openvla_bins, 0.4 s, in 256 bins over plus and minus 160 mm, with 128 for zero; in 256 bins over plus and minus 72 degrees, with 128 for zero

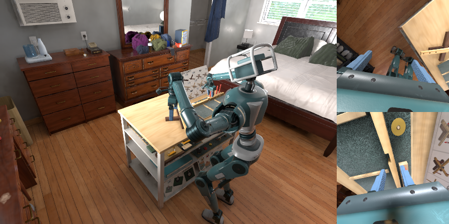R 431 -176 1926, 18 72 67, -61 -45 65, 40. L 30 3 1069, -2 83 55, 23 -53 81, 110. Base. Camera 978, 3 -83 -55

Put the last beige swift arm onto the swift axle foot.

132 144 144 128 128 128 115 128 128 128 128 128 128 255 128 128 128
